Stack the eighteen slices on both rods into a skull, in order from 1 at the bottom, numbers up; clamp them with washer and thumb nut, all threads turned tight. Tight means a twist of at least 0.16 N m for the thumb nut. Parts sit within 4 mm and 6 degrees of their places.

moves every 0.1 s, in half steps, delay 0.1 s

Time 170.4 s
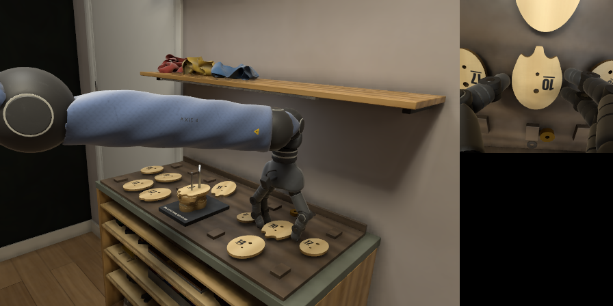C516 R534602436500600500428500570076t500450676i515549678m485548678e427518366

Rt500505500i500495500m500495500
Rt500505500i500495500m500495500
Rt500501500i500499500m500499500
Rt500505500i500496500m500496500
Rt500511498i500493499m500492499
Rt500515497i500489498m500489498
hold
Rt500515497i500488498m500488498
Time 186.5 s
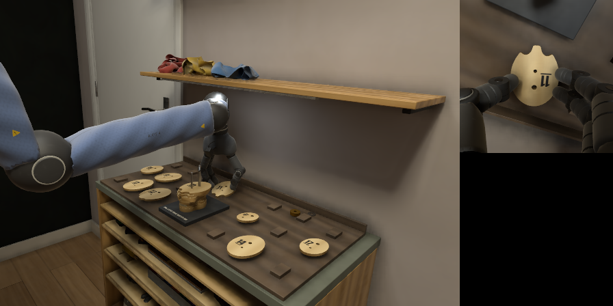C516 R498600499510599510411505545050t500463677i515535679m485535679e409549401

Rt500504499i500497499m500497499
Rt500506499i500495499m500495499
hold
hold
Rt500506498
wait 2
R500490500492500506500
R500484500486500513500
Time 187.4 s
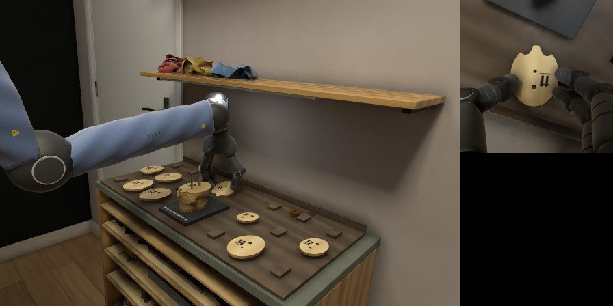C516 R498600499510599510411505545050t500463676i515535678m485535678e409549401

R499484503486500513500
R499488503489500510500
R499488498492500506500
hold
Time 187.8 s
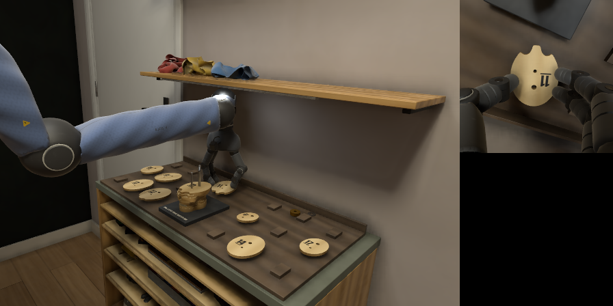C516 R498598499501600501410501544050t500463676i515535678m485535678e410544411

hold
hold
R488496517500506500500
R477496535500514500500
